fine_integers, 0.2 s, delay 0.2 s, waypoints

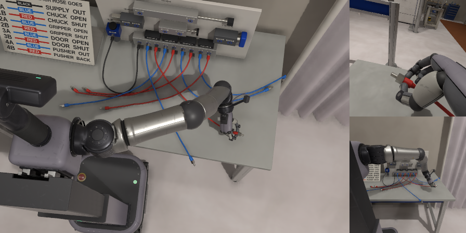R 216 -613 847, -24 -58 -78, -94 33 4, 3, tips 14 27 90, 15 48 92, 5 38 53, -9 36 47. Base. Camera -178 -425 2281, 30 4 -95, 9 -100 -2
21553,-61286,84704,14729,-20439,4713,308,1376,2726,9047,1535,4809,9206,540,3781,5283,-884,3635,4681,0,0,0

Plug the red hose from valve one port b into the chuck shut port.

26686,-62408,90118,17632,-17577,5284,0,1509,3932,8433,1740,3579,8458,542,3783,5274,-882,3639,4668,2,2,5
